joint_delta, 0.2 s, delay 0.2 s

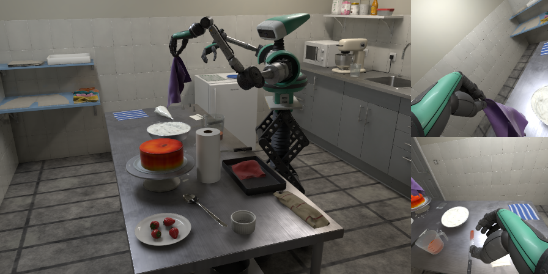R joints 41 89 -18 108 126 -65 21, 426 -279 1263, -13 66 -74, 98 20 1, 35, tips 16 23 124, 21 73 125, 4 73 125, -12 72 122, -27 75 110. L joints 83 52 -24 79 65 -88 -2, 572 388 1381, 33 -7 -94, -92 20 -34, 0, tips 15 -39 125, 21 -52 126, 4 -46 125, -13 -47 121, -28 -49 109. Torso joints 351. Base. Camera 335 2180 1594, 5 -94 -34, -100 -5 -1

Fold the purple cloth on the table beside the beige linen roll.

R476574449530584603467498t499499500i500499500m500498500r500500500l500499500 L493479474594451468632500t501480492i499512495m501505497r500500500l500500500
